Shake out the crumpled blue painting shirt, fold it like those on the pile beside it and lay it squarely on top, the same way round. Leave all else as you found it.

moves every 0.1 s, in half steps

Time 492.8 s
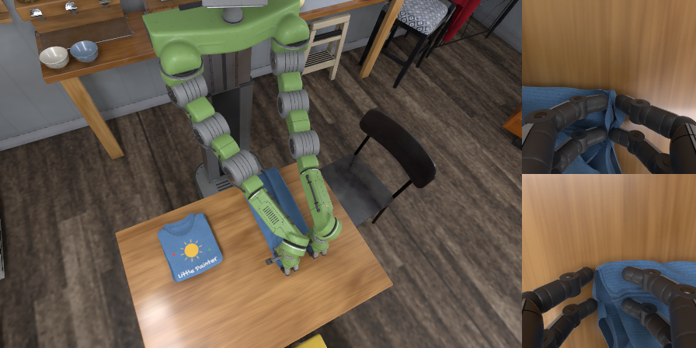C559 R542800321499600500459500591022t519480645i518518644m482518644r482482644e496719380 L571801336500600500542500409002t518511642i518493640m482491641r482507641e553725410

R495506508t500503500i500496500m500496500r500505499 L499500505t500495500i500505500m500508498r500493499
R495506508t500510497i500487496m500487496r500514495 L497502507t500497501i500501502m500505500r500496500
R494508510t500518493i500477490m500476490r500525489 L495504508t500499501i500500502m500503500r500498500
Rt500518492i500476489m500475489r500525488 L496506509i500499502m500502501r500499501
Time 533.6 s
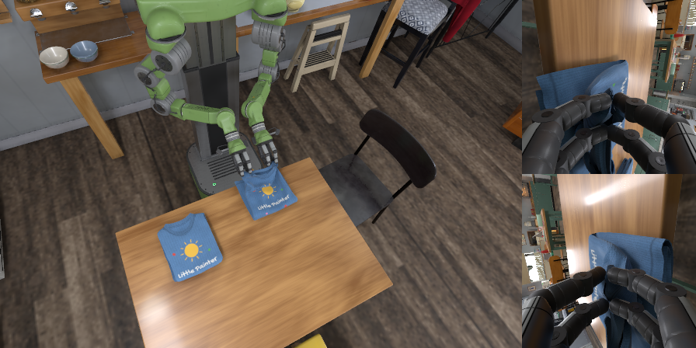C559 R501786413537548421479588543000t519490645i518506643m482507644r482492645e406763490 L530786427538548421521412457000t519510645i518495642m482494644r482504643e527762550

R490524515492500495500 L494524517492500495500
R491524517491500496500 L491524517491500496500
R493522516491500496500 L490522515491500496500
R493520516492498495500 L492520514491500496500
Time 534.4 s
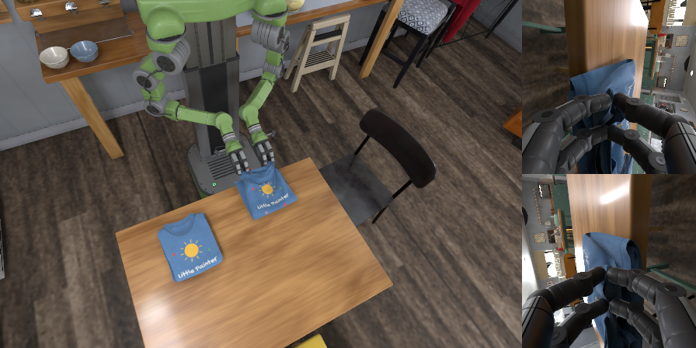C559 R498794419540537416484593533000t519490645i518506643m482507644r482492645e398763488 L527794433539537416516407467000t519510645i518495642m482494644r482504643e533762555

R499502503499500498500
R500500500 L500500500
hold
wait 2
R499500498 L500500500
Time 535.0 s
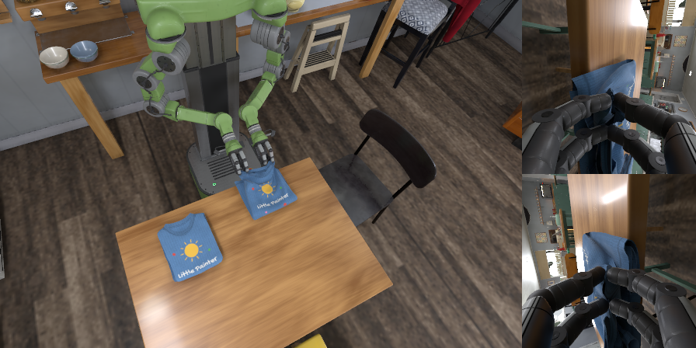C559 R498794419540536416485593533000t519490645i518506643m482507644r482492645e398763488 L527794433540536416516407467000t519510645i518495642m482494644r482504643e534762555

L501502497
hold
R500500500
hold
hold
hold
hold
hold
Ri500472483
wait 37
R501500502498500501500 L498500501499500498500
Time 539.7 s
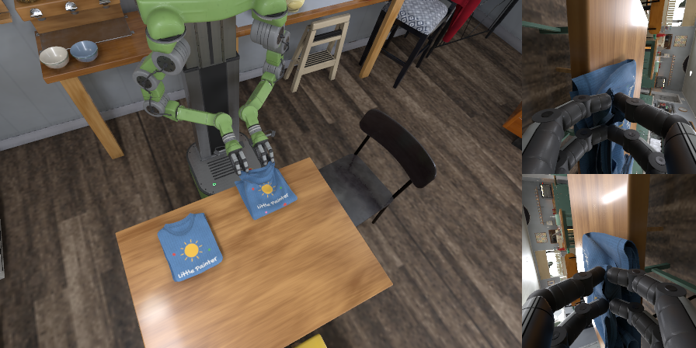C559 R498794419540536416485593533000t519490645i518506643m482507644r482492645e398763488 L527795433540536416516407467000t519510645i518495642m482494644r482504643e533762555

R501502502497500499500t500520490i500476487m500475486r500527484 L498502501t500479489i500523487m500525485r500476485
R501502502t500509496i500491496m500489495r500512494 L498502501497500499500t500491496i500509497m500510495r500492496
R499502503497500499500t500497501i500506503m500504502r500496501 L498502501497500499500t500502500i500494503m500495501r500507502
R499502503t500494501i500511504m500509503r500491502 L498502504t500506501i500488504m500489503r500512503
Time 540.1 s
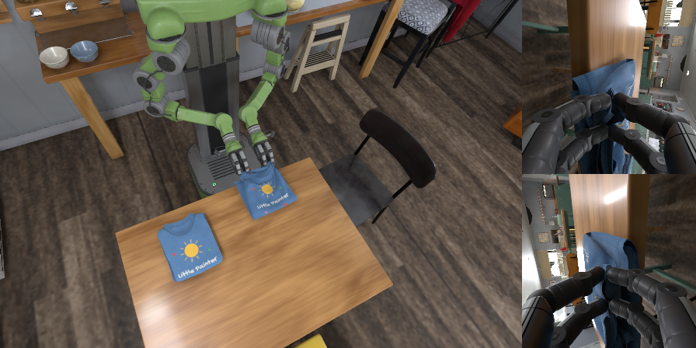C559 R498795419540535415485594531002t519489646i518507644m482508644r482491645e398763487 L527795433540535415515406469001t519511646i518494643m482493644r482506644e534762555

R499502503i500511504m500509503 L499502503499500498500t500504501i500489504m500492503r500509503
R499502503t500493501i500510502m500509502r500491501 L499502503t500507501i500489503m500491502r500509502
R498502504t500497500i500503500m500504500r500497500 Lt500503500i500496500m500496500r500504500
Rt500496500i500503500m500504500r500496500 L499500503t500504500i500496500m500495500r500506500
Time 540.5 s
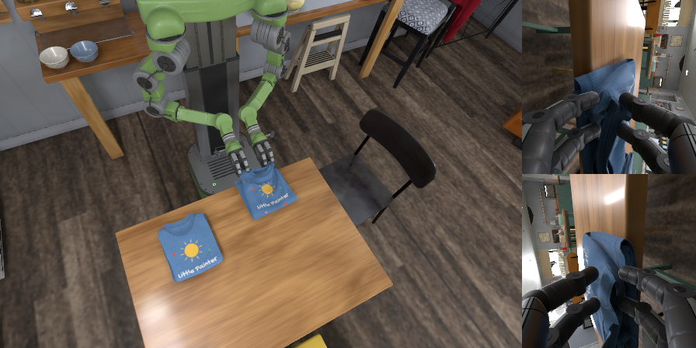C559 R498795420540534415485594531020t519482647i518518647m482518647r482482647e398763487 L526796433540534415514406469020t519518647i518482647m482483647r482516647e535762555

R499500503t500498500r500498500 L499502503501500502500t500501500i500499500m500498500r500503500
R499502503502500499500t500496500i500504500m500504500r500496500 Lt500504500i500496500m500495500r500505500
R499502503503500501500t500498500 L498502501503500501500t500502500i500498500m500497500r500502500
Rt500496500i500505500m500505500r500495500 L499502503503500501500t500505500i500495500m500494500r500505500
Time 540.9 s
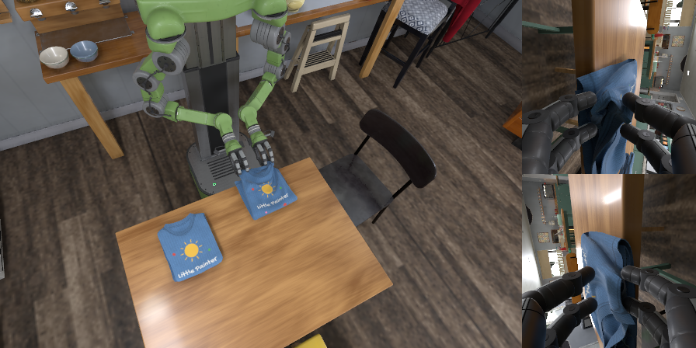C559 R498796421540535416485594532027t519478647i518521647m482521647r482479647e397763487 L526796434540535415515406468026t519521647i518479647m482479647r482521647e535762555

R498502501503500501500t500498500i500503500m500502500r500498500 L499502503503500501500t500502500i500498500m500498500r500502500
R498502501504500502500t500495500i500505500m500505500r500495500 L499502503503500501500t500506500i500494500m500495500r500506500
R499502503t500498500i500502500m500502500r500498500 L498502504503500501500t500502500i500498500m500498500r500502500
R499502503503500501500t500494500i500506500m500506500r500494500 Lt500506500i500494500m500494500r500507500
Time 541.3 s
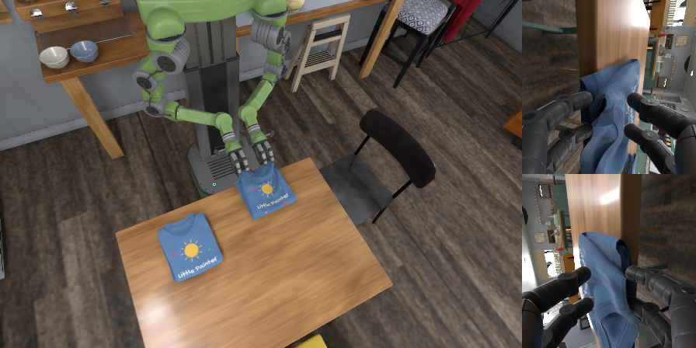C559 R498796421540537416484593534035t519474647i518526647m482526647r482474647e397763487 L526797434540537416516407466036t519526647i518474647m482475647r482525647e535762555

R499504503t500498500i500502500m500502500r500498500 L498502501501500502500t500502500i500498500m500498500r500502500
Rt500494500i500507500m500507500r500493500 L499504503t500506500i500493500m500493500r500507500
R498504501t500498500i500502500m500502500r500498500 L499504503503500501500t500502500i500498500m500498500r500502500
R497504502t500493500i500507500m500507500r500493500 Lt500506500i500493500m500493500r500507500
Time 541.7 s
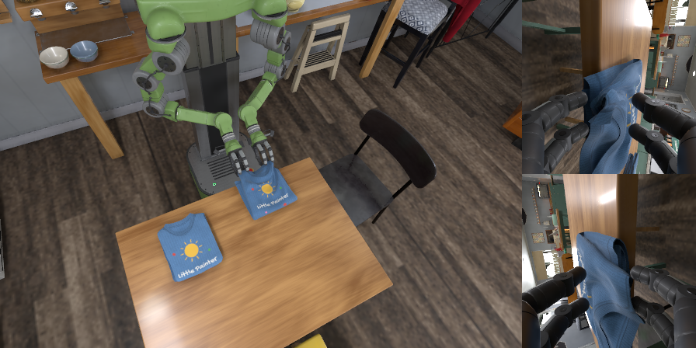C559 R497797421540538417484592535046t519469647i518531647m482531647r482469647e397763487 L526797435540538417516408465046t519531647i518469647m482469647r482531647e535762555

Rt500498500i500502500m500502500r500498500 L498502501500500500500t500502500i500498500m500498500r500502500
R499502503t500493500i500507500m500507500r500493500 L498504501t500507500i500493500m500493500r500507500
R501504502t500498500i500502500m500502500r500498500 L501504502497500499500t500502500i500498500m500498500r500502500
R500504500497500499500t500494500i500507500m500507500r500493500 L501504502t500506500i500493500m500493500r500507500
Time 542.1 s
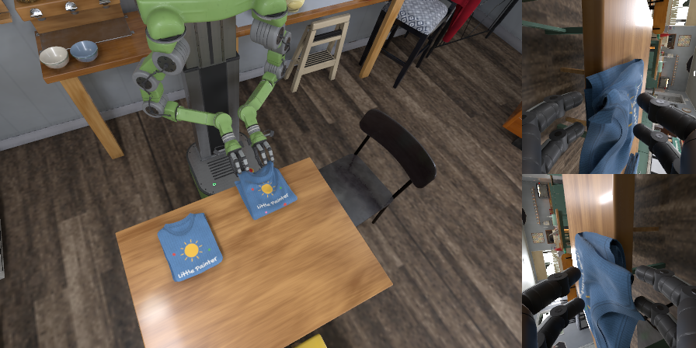C559 R497798422540538417484592535056t519463647i518536647m482536647r482464647e397763486 L526798435540538416516407466056t519536647i518464647m482465647r482536647e535762555

R500504500t500498500i500502500m500502500r500497500 L500504500497500499500t500502500i500498500m500498500r500502500
R501504502497500499500t500494500i500507500m500507500r500493500 L499504498496500498500t500507500i500493500m500493500r500507500
R500504500496500498500t500498500i500502500m500502500r500498500 Lt500502500i500498500m500498500r500502500
R501504497t500493500i500507500m500507500r500493500 L500504500497500499500t500507500i500493500m500493500r500507500
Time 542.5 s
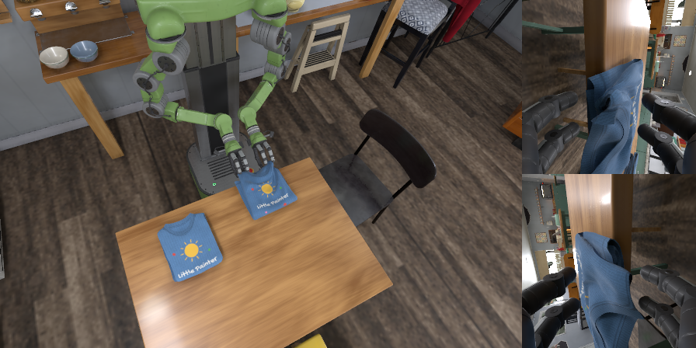C559 R497799422540536416485593532066t519459647i518541647m482541647r482459647e397763486 L526799435540536416515407468066t519541647i518459647m482460647r482541647e536762555

R501504497t500498500i500503500m500503500r500497500 L502506499497500499500t500502500i500497500m500497500r500503500
R502506499t500493500i500508500m500508500r500493500 L501506497t500507500i500492500m500492500r500508500
R501506497497500499500t500498500i500503500m500503500r500497500 L502504496t500502500i500497500m500497500r500503500
R502504496t500493500i500507500m500507500r500493500 L502504496t500507500i500492500m500492500r500508500
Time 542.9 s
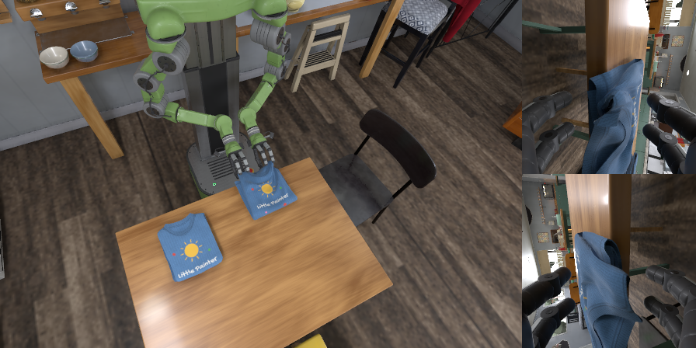C559 R497800421540535415485594531078t519453647i518547647m482547647r482453647e398764486 L526800434540535415515406469078t519547647i518453647m482454647r482547647e535763554

R502504496500500500500t500497500i500503500m500503500r500497500 L502504496t500503500i500497500m500497500r500503500
R502504496t500493500i500507500m500507500r500493500 L501504497t500507500i500493500m500493500r500507500
R501502495503500501500t500498500i500502500m500503500r500497500 L502504496t500502499i500498499m500497499r500502499
R501502495t500495500i500505500m500505500r500494500 L501502495503500501500t500505499i500495499m500494499r500505499
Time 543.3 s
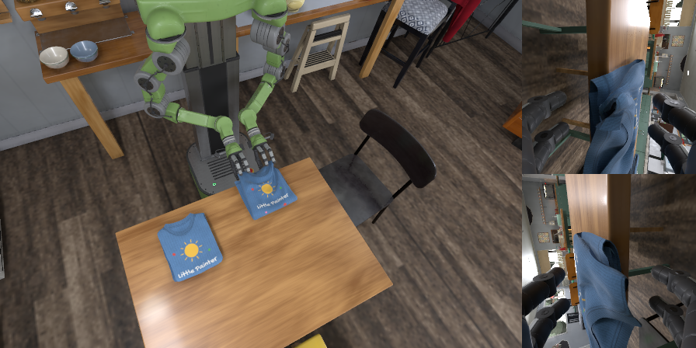C559 R498801420540535415485594532089t519447647i518552647m482552647r482448647e399764487 L527801433540535415515406469089t519553647i518448647m482448647r482552647e534763554

R501502495504500502500t500499499i500502499m500502499r500498499 L501500495504500502500t500501500i500498500m500498500r500502500
R503500493504500502500t500496499i500504499m500504499r500496499 L503500493504500502500t500504500i500496500m500497500r500504500
R503498493504500502500t500498500m500502500r500498500 L503500493504500502500t500501500i500499500m500499500r500501500
R505500492505500501500t500497500i500503500m500503500r500498500 L504500491504500502500t500502500i500498500m500498500r500502500
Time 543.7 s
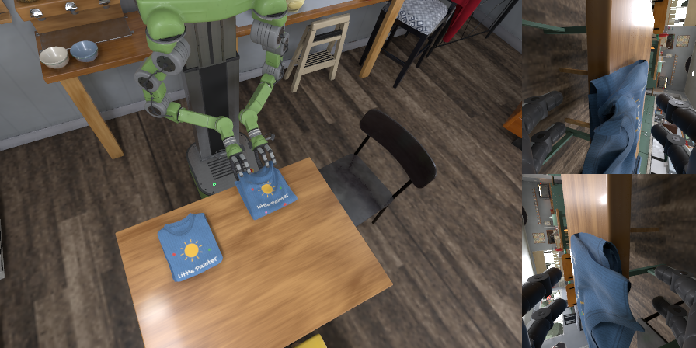C559 R498801418540538416484593534095t519444646i518555647m482556647r482444646e400764488 L527801432540538416516407466095t519556646i518445647m482445647r482555647e532763554

R506500490t500499500i500501500m500501500 L506500490505500501500
R505500488504500502500t500499500i500501500m500501500r500499500 L506500490505500501500t500502500i500498500m500498500r500502500
R505500488504500502500i500501500m500501500 L506498487504500502500i500498500r500502500
R506500487504500502500 L505498485504500502500
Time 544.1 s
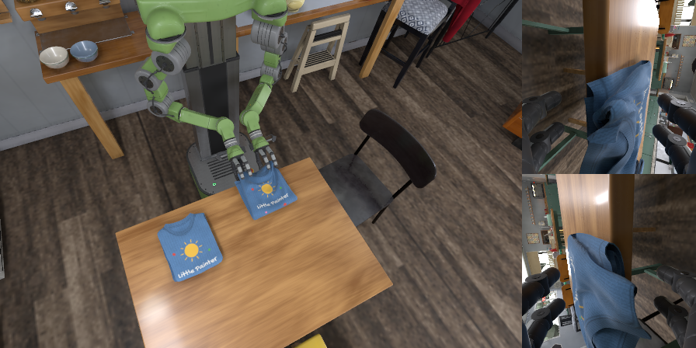C559 R500801416539541418482591537098t519442646i518557647m482557647r482443647e402764489 L528801430539541418518409463098t519557646i518443647m482443647r482557647e530764553

R508498486504500502500t500499500m500501500r500499500 L508500486t500501500m500499500
R507498484505500501500i500501500 L508500486504500502500
R507500484 L507500484504500502500
R509500483504500502500 L506500483505500501500
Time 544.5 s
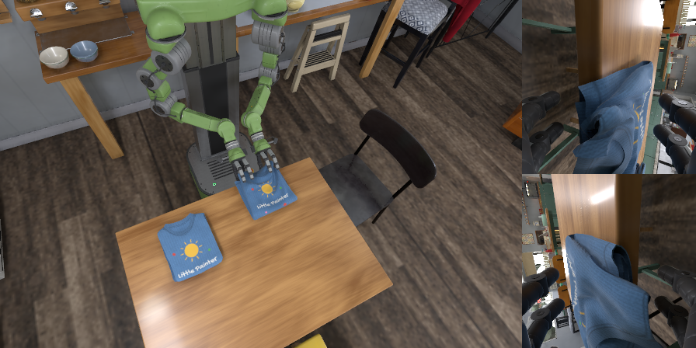C559 R501801413539544419481590540100t519442646i518558647m482558647r482442647e405765490 L530802426538544419519410460100t519558646i518442647m482442647r482558647e527764550

R507500484504500502500 L509498483505500501500
R504498491503500501500 L506498490
hold
hold
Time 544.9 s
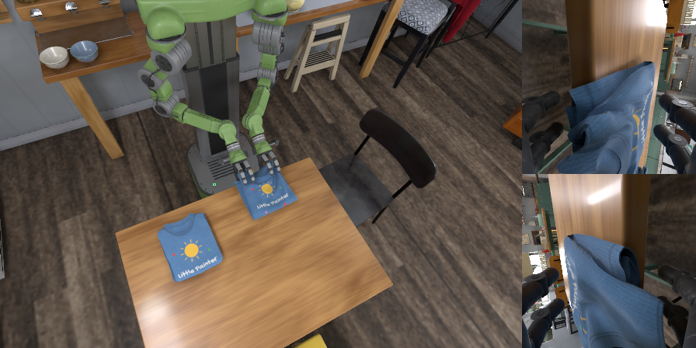C559 R502801410538546420480589542100t519442646i518558647m482558647r482442647e408765490 L531802424538546420520411458100t519558646i518442647m482442647r482558647e525765548

R500500500
Rt500502500i500498500m500498500r500502500 Lt500498500i500502500m500502500r500498500
R500500500503500501500t500505501i500494501m500495501r500506501 L500500500501500502500t500495501i500504501m500505501r500495501
R500502500504500502500t500503500i500498500m500499500r500502500 L500502500504500502500t500497500i500501500m500502500r500498500
R500502500505500504500t500502500i500496500m500497500r500504500 L500502500505500501500t500498500i500503500m500504500r500496500
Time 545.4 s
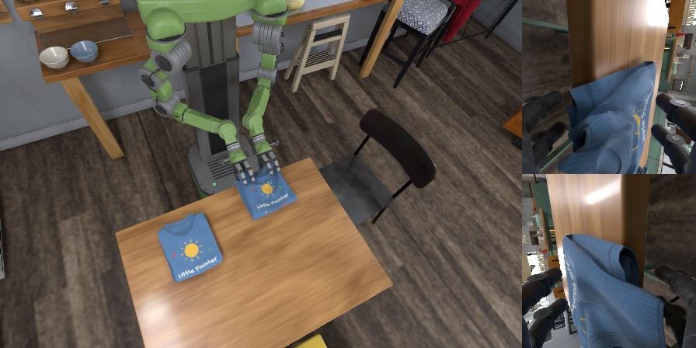C559 R503801410538547420480588543093t519445647i518554647m482555647r482446647e408765490 L531802424538547420520412457094t519555647i518445647m482445647r482555647e525765548

R498502501507500503500t500509500i500487500m500487500r500513500 L500502500505500501500t500492500i500514500m500514500r500486500
R498500501505500501500t500502500i500497500m500497500r500503500 L500500500504500502500t500498500i500503500m500503500r500497500
R500500500504500502500t500502500i500498500m500497500r500502500 L501500502505500504500t500498500i500503500m500502500r500498500
R501500502504500502500t499500500 L501500502507500503500t500500499i500499499
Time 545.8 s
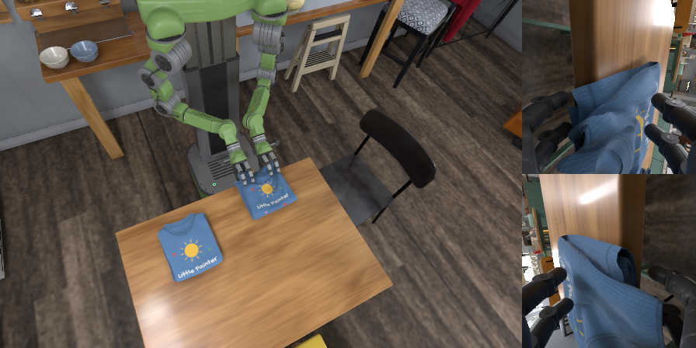C559 R502802410537551422478586546084t519449647i518549647m482549647r482452647e409765490 L531802424537551422522414454084t519551647i518451647m482451647r482549647e524764548

R500500500505500501500t500501500i500494499m500494499r500507499 L498500501505500501500t500498499i500503499m500502499r500498499
R500502500505500501500t500512500i500479498m500480498r500521498 L498502501504500502500t500496500
R500502500505500501500t500504500i500497500m500498500r500503500 L500502500504500502500t500494501i500507500m500508500r500492500
R500500500505500504500t500504500i500497500m500497500r500503500 L500502500505500501500t500498500i500502500m500502500r500498500
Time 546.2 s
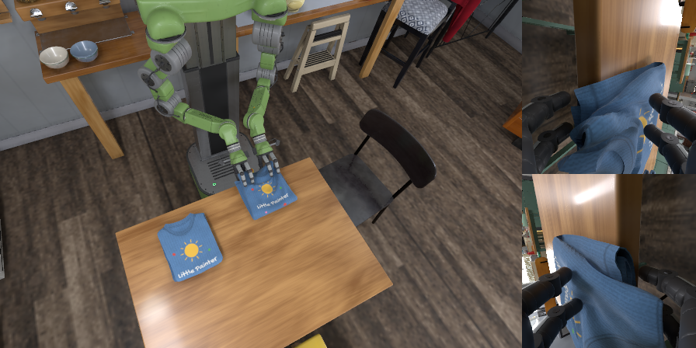C559 R502803410536555424477584549064t519457647i518536646m482537646r482464646e410765490 L531803424536554424523416451077t519547647i518454646m482454646r482546646e524764547

R498500501505500504500t500497500i500506501m500505501r500493501 L500500500507500503500t500498500i500505500m500505500r500495500
R498502501505500501500i500499500m500499500r500501500 L500500500507500503500t500490499i500516498m500516498r500484498
R501502502505500501500t500502500i500501500r500499500 L498502501505500501500t500497500i500503500m500503500r500497500
R501500502507500503500i500496500m500496500r500504500 L498502501507500503500t500498500i500502500m500502500r500498500
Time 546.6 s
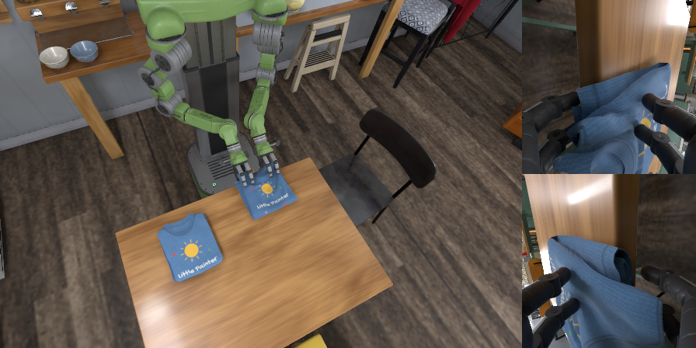C559 R502803411535558427475581553070t518455647i518540647m482541647r482460647e411765490 L531803424535558427525419447058t519540646i518465646m482465646r482535646e523764546

R500500500507500503500t500511499i500485498m500485498r500515498 L500502500507500503500t500499500m500496501r500504501
R500502500507500503500t500520496i500471493m500472493r500529493 L501502502507500503500t500497500
R498504501507500503500t500528494i500463488m500463488r500537488 L498502501507500503500t500496500i500505500m500506500r500494500
R498502501507500503500i500475492m500475492r500525492 L499502503507500503500t500491499i500515498m500516498r500484498
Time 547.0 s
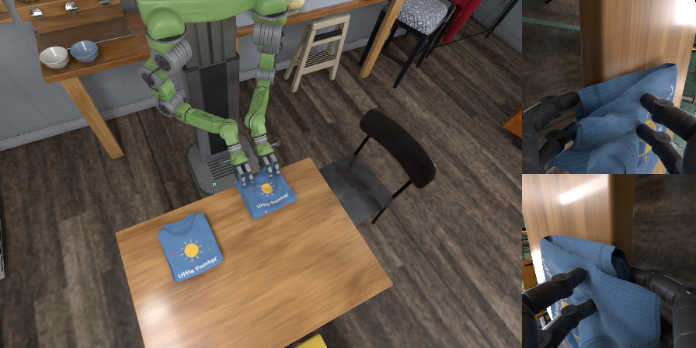C559 R502804411534563430473578557029t518475644i518520643m482520643r482483642e412765490 L531804424533563430527422443059t519538646i518463646m482463647r482538647e523764544

R502498499505500501500t500509498i500485496m500485496r500513497 L500502500507500503500t500483497i500526494m500527494r500474494
R503504493505500504500t500498502i500497501m500497501r500503501 L500504500507500503500t500478495i500530491m500530491r500470491
R505508492505500504500t500493503i500508504m500508504r500493503 L501504497507500503500t500485497i500519494m500519494r500480494
R503510493505500504500t500486504i500519506m500519506r500482505 L502502496t500496500i500507499m500508498r500491498
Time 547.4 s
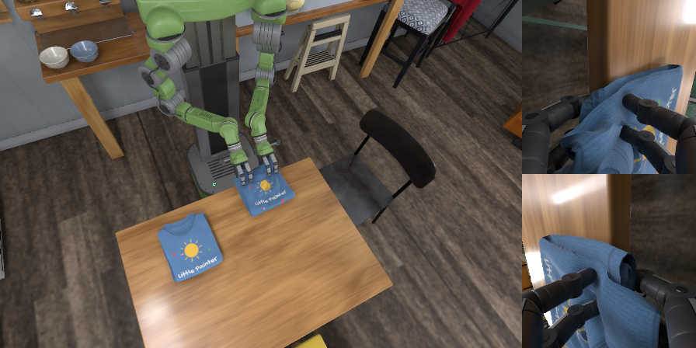C559 R502803412532566432472575560017t518480644i518513642m482513642r482485642e413764489 L530804425532566432528425440018t519519643i518485642m482485642r482518643e522764543

R503510493504500502500t500493503i500515505m500515505r500487505 L503506493503500501500t500505502i500494503m500495502r500503502
R501506497t500491502i500513502m500512502r500485503 L504506495503500501500t500512503i500485504m500485504r500512503
Rt500496501i500504500m500504500 L502508496t500508503i500486505m500487504r500510503
Ri500502500 Lt500508503i500489503m500489503r500511503
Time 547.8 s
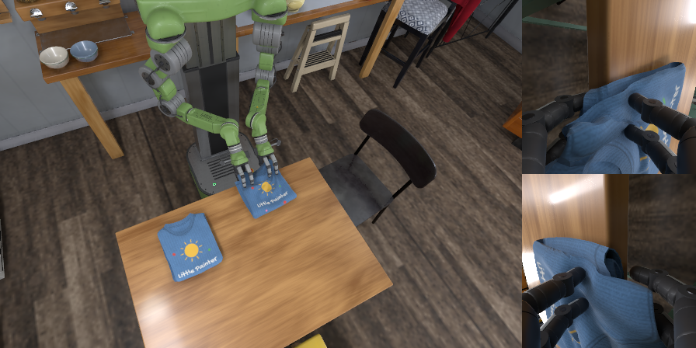C559 R502805411532567433471574561045t518468647i518530646m482530647r482468647e414764489 L531805425531568433529426439038t519528646i518474646m482474646r482527646e522764543

R498498501m500499500r500499500 L498500501499500498500i500497501m500497501
R498498504499500498500t500506499i500493499m500493499r500509499 L499498503
R498498504497500499500t500512497i500485496m500484496r500518496 L499498503497500499500t500498500i500502500m500502500r500498500
R499498503497500499500t500519495i500475492m500475492r500528492 L498498504497500499500t500494499i500505499m500505499r500494499
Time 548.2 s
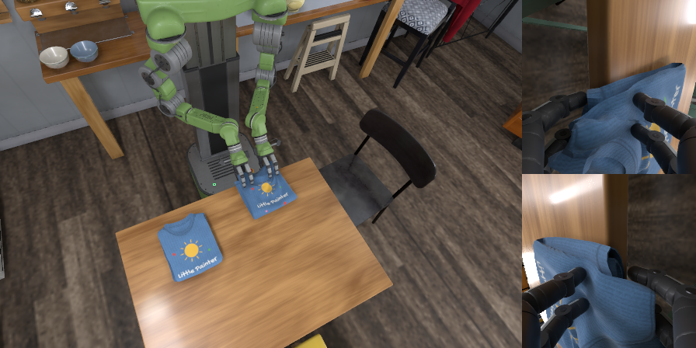C559 R502804412532567433471575560035t518472646i518524645m482524645r482473646e413764489 L530805425532567433529425440044t519531648i518471647m482471647r482532647e522764543

R499500503496500498500t500520494i500475491m500476491r500527491 L498500504496500498500t500489497i500511497m500512497r500487497
R498502504496500498500t500512497i500487497m500487497r500516496 L499500503496500498500t500484495i500519494m500519494r500479494
R499504503497500499500t500506499i500495500m500494499r500509498 L499500503496500498500t500486495i500518494m500518494r500481494
R498506501497500499500t500501501i500502502m500501502r500503500 L499500503496500498500t500491498i500510498m500510498r500488497
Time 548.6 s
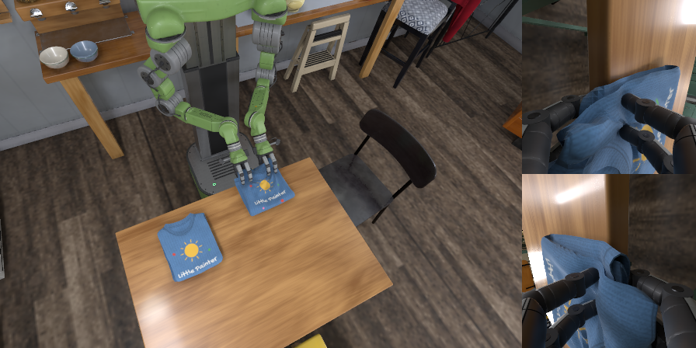C559 R501803413533564431473577558009t518484644i518509642m482509642r482486644e412764490 L530804426533564431527423442015t519517644i518486642m482487642r482518644e523764545

R498506501496500498500t500497502i500509504m500508504r500497502 L499502503496500498500t500496500i500504500m500503500r500493499
R498506501495500499500t500494502i500513504m500513504r500492502 L499504503495500499500t500500501i500499502m500499502r500497500
R498504504495500499500t500496501i500510503m500510503r500493502 L499504503495500499500t500503502i500494503m500494503r500501502
R498502504493500497500t500497501r500495502 L499502503493500497500t500505502i500491504m500491503r500504502
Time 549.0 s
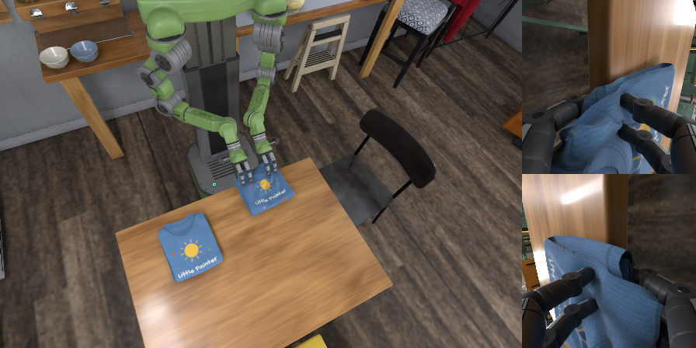C559 R501804413534561428474579555025t518478646i518520646m482520646r482479646e410764490 L530804426534561428526421445015t519518645i518486644m482486644r482518645e524763547

R499500503493500497500t500499501r500497502 L498502504493500497500i500491503m500492503r500504502
Ri500499500m500499500r500499501 Lt500503501i500495501m500495501r500504501
Rt500505499i500494498m500493498r500507498
Rt500506498i500492498m500492498r500509497 Lt500501500m500499500
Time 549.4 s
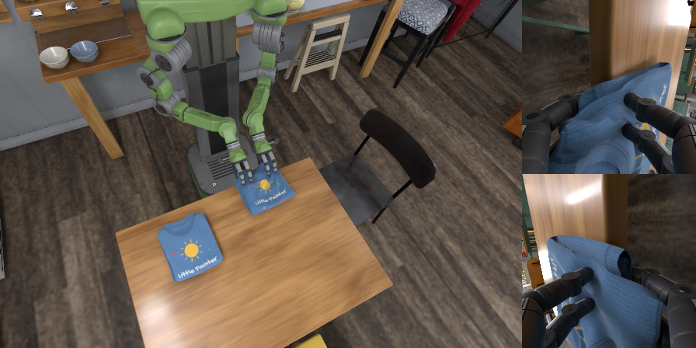C559 R501803414535558427475581553026t518478647i518520646m482520646r482478647e409764490 L529804427535558426525419448027t519522647i518479646m482479646r482522647e525763548

Ri500495499m500494499r500507498
Rt500502499m500499500r500503499
Rt500501500i500501501m500501501r500501500 Lr500499500
Rt500500501m500502501r500500501
Ri500502501
Lt500499500
Lr500499500
Lt500498500i500501500m500501500r500498500
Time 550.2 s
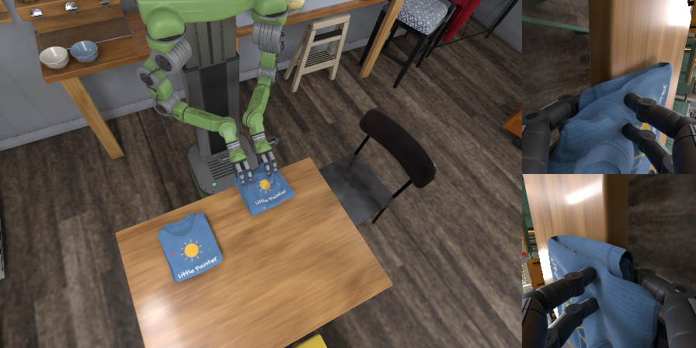C559 R501803414535558427475581553020t518481647i518517646m482516646r482481646e409764490 L529804427535558426525419448027t519522647i518478646m482479647r482522647e525763548

R498500501499500498500m500501501r500501500 L501498502499500498500t500496499i500505499m500505499r500494499
R498500501496500498500i500501501m500502501r500501500 L499498503496500498500t500492498i500511497m500512497r500488497
R498498501i500502501m500502501r500499500 L499498503496500498500t500488495i500517494m500518493r500482493
R499498503496500498500i500501500m500499500r500501500 L499500503496500498500t500489496i500515494m500516494r500483493
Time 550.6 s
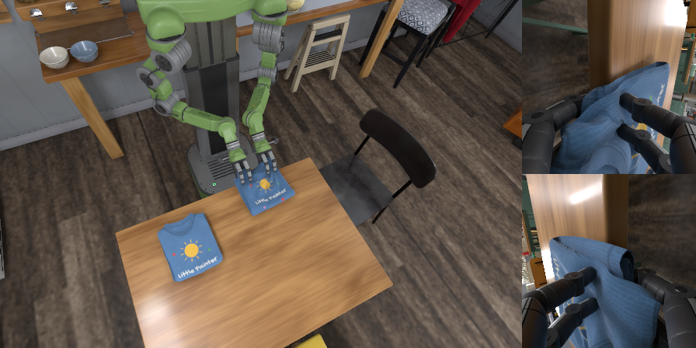C559 R501803414536557426476582551021t518481647i518518647m482518647r482481647e408764490 L529803427536556425524417449011t519515645i518488644m482488644r482515645e525763549

R499498503495500499500t500502500m500501500 L498500504496500498500t500493498i500509498m500509497r500488496
R499498503495500499500i500498500m500499500r500502500 L498500504495500499500i500505499m500506499r500490497
R499498503493500497500t500504499i500494499m500494498r500505498 L499500503495500499500
R499498503493500497500t500508497i500488496m500487495r500511496 L499500503496500498500m500506498r500489496
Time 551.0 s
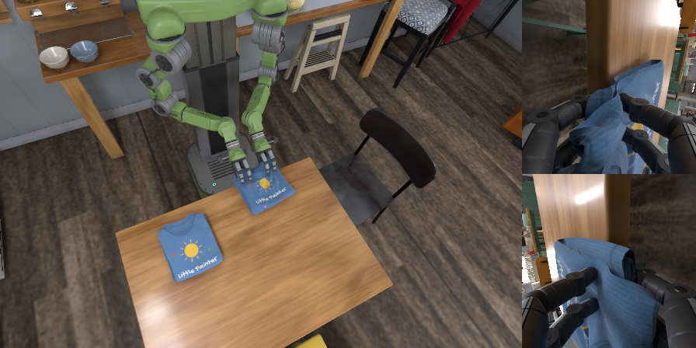C559 R501803414536553423477585548018t518482647i518517646m482517647r482483646e406764490 L529803428536553423523415453007t519514645i518491643m482491644r482514645e526763550

R499498503495500496500t500512495i500483493m500481493r500517493 L498500504495500496500m500506498
R498498504495500496500t500512495i500484493m500483493r500517493 L498500504493500497500t500493498i500506498m500507497r500488496
R498500504493500497500i500488495m500487495r500515494 L498500504492500498500t500491496i500510496m500511495r500485494
R498500504492500498500t500511496i500488495m500487494r500517493 L499500503493500497500t500489496i500513495m500514494r500482493
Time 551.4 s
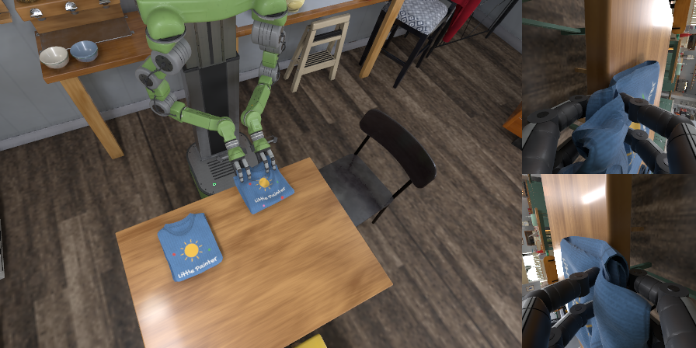C559 R500802415538549421479587544004t518487645i518507643m482507643r482487645e405764490 L529802428538548421521412456006t519513645i518491643m482491643r482513645e527763551

R498500504491500496500t500513495i500486494m500484493r500519492 L499500503492500495500t500487495i500515494m500516493r500479491
R498500504492500495500t500515493i500483491m500481490r500522489 L498498504491500496500t500484493i500517492m500519491r500476488
R499498503t500523488i500473484m500472483r500532482 Lt500477488i500527484m500528484r500467480
R499496503m500471483r500532481 L499496503
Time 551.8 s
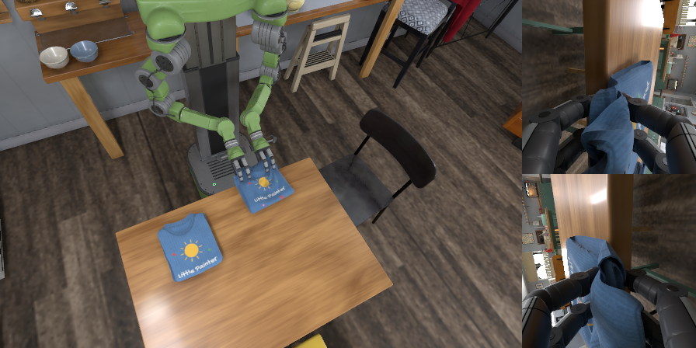C559 R500802415539544419482590540003t518487645i518506643m482507643r482488645e403764489 L529802429539543419519410461004t519512646i518493643m482493643r482513646e529763552

Rr500532481 Li500526485
Rm500472483 Lm500526485r500467481
Ri500474485r500531482 Li500525486m500525486r500468482
Rt500523488i500473484m500471482r500533481 Lt500476487i500527484m500527483r500466479
R500498500t500524487i500472483r500533480 Lm500528483r500465479
L500498500i500528483
R500498500m500470481
hold
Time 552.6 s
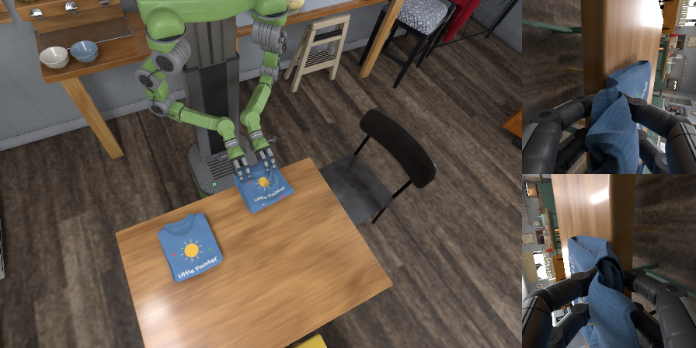C559 R500801415539544419481590540002t518488645i518506643m482507643r482488645e403764489 L529801429539543419519410461003t519512646i518493643m482493643r482512646e529763552

Lm500529482r500465478
hold
hold
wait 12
R499490498 L500492500
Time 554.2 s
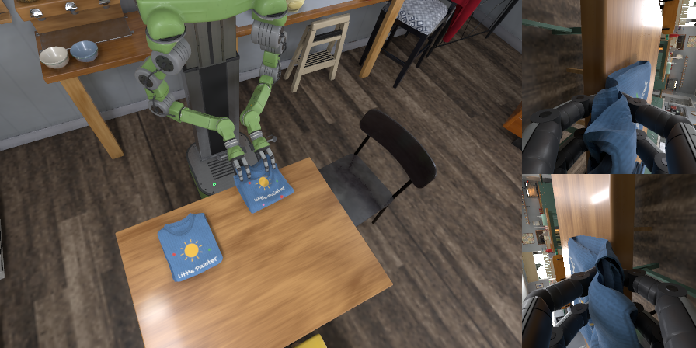C559 R500801415539544419481590540002t518488645i518506643m482507643r482488645e403764489 L529801429539543419519410461003t519512646i518493643m482493644r482512645e529763552

R501480497501500502500 L499480498503500501500
R501472497504500502500 L501472497
R502468496504500502500 L502468496505500501500t500476487
R503464493504500502500 L503464493505500501500
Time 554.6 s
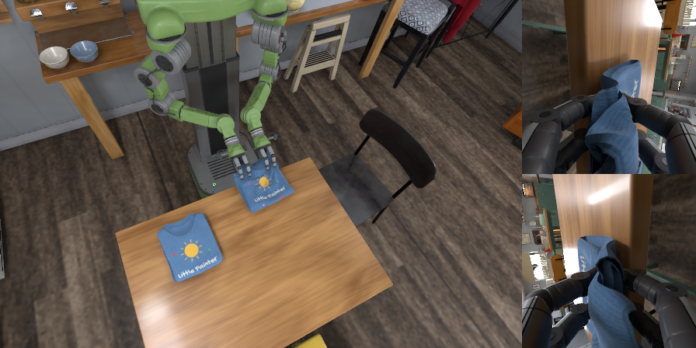C559 R500795415538546420480589542002t518488645i518506643m482507643r482488645e404763490 L529795428538546420520411458003t519512645i518493643m482493644r482512645e528763552

R503462493504500502500 L503460493504500502500
R503462493505500501500 L505462492504500502500
R505460492505500501500 L504462491507500503500
R505462488507500503500 L505460488507500503500
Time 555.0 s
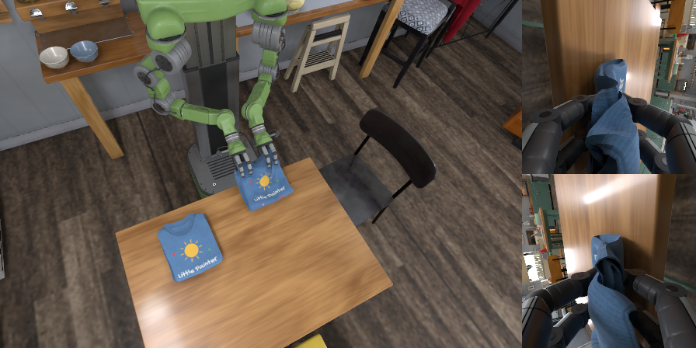C559 R501788413538549422479587545002t518488645i518506643m482507644r482488645e406762490 L530788426537549421521413455003t519512645i518493643m482492644r482512645e526762550

R507460484507500503500 L508460486507500503500
R510460482507500503500 L509460483507500503500
R511458479507500503500 L508458479507500503500r500466479
R511458475508500505500 L511458475508500502500
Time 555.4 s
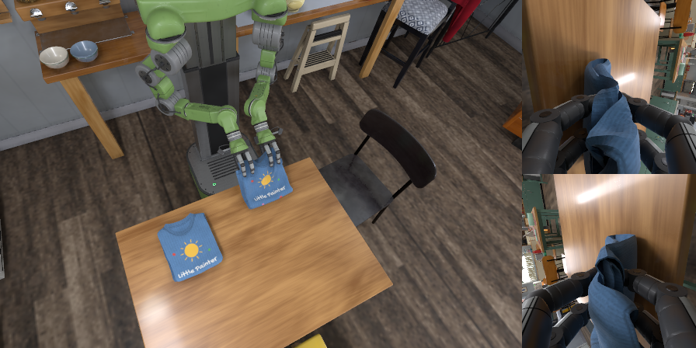C559 R503778409536555425477584550002t518488645i518507643m482507644r482488645e412762489 L532778422536555424523416451003t519512645i518493643m482492644r482512645e523761544

R511458472508500505500e548504483 L514458473509500504500e485504451
R515458470508500505500 L515458470508500505500e484506446
R516458467507502503500 L514458468507500503500
R516458467507502503500 L514458468507500503500
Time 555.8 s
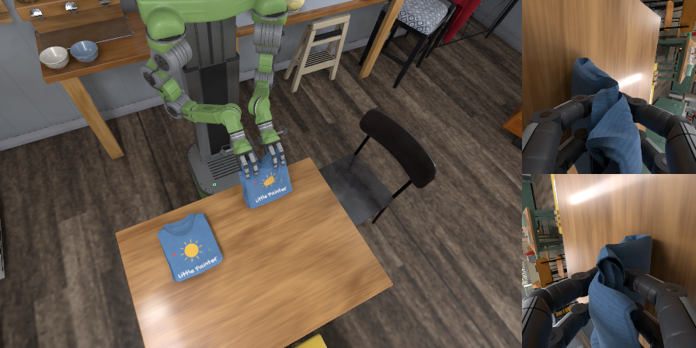C559 R506770402534560428474580554002t518488645i518507643m482507644r482488645e423762485 L535770415534560427526420446003t519512645i518493643m482492644r482512645e520762533

R514462468507500503500 L517462469508500502500
R514462468507500503500r500533480 L516462467507500503500
R516462467507500503500 L516462467507500503500
R518460464507500503500 L516462465507498503500
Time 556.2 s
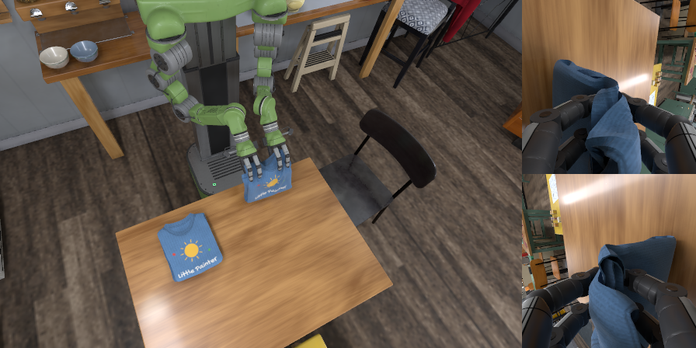C559 R510762394533564431472577558002t518488645i518507643m482507644r482489645e434759478 L539762408533564431527423442003t519512645i518493643m482492644r482512645e519760520

R520462463505500501500 L517462462507498503500
R519462461505500501500 L519460461504500502500
R518462459504500502500 L519462458504500502500
R519464458504500502500 L519466458504500502500
